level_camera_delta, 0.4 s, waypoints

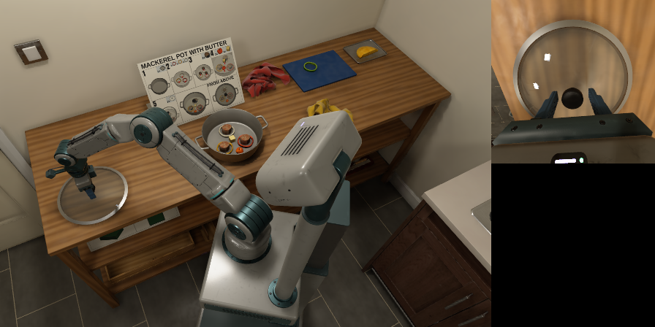R -545 1163 705, 0 100 0, -45 0 90, 59. Base. Camera 1207, 3 81 58, 100 -3 0

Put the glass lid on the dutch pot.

R500499500500500500468 B500500500
